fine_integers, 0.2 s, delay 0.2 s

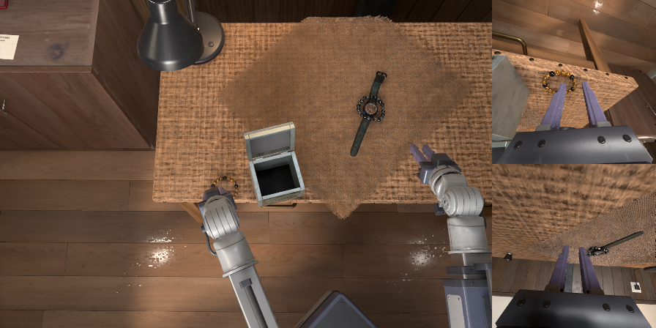R 465 -572 67, 50 -48 -72, 70 72 0, 19. L 760 -121 25, 40 -18 -90, 42 91 0, 32. Camera 547 -47 1090, 19 -17 -97, -70 -71 -1
46502,-57199,6705,9050,22277,-3604,1939,75996,-12051,2470,5740,26324,-1315,3228

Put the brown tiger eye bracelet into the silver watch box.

46563,-57155,6023,9053,22284,-3603,1939,75962,-12063,1721,5740,26321,-1316,3228
